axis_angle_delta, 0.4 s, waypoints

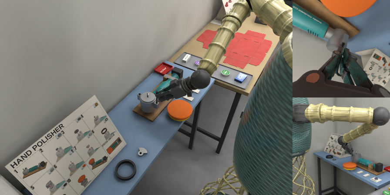R 594 -131 151, 72 27 -64, -35 94 0, 5. Base. Camera 162 527 929, 44 -55 -71, -80 -59 -4

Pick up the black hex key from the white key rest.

position: 0.1 -0.3 -0.1; rotation: 0.00 0.08 1.00 6.0; gripper: 0.0
